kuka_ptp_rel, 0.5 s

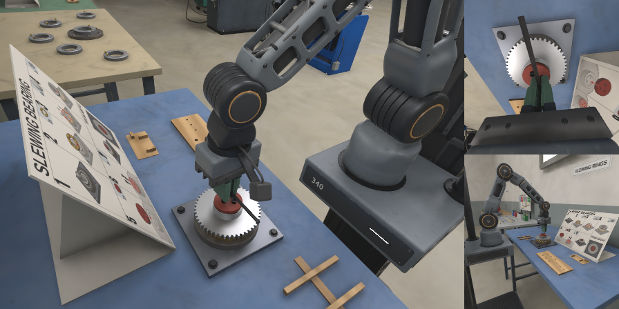R joints 10 16 118 0 46 -103, 443 -68 113, 0 0 -100, 100 6 0, 5. Torso joints 505. Base. Camera 652 214 482, -47 -61 -63, -83 55 8

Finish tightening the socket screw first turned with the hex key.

PTP_REL {A1 -0.05, A2 0.79, A3 -0.01, A4 0.12, A5 -0.56, A6 1.46}
GRIP(0.5)
